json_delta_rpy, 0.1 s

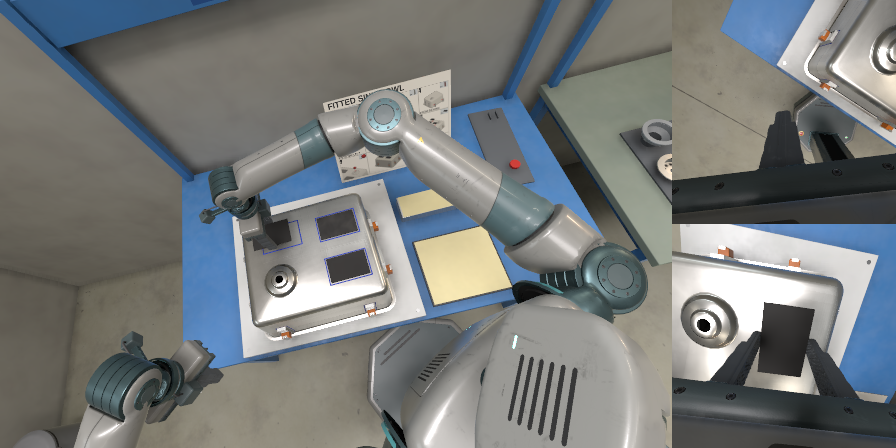R 636 126 225, 0 0 -100, 90 -43 0, 69. L 400 401 308, 0 0 -100, 24 -97 0, 0. Base. Camera 199 104 1018, 38 -15 -91, -63 -77 -13

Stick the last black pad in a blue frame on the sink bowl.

{"right": {"position": {"x": -0.4, "y": -3.6, "z": -6.2}, "grip": 0.46}}
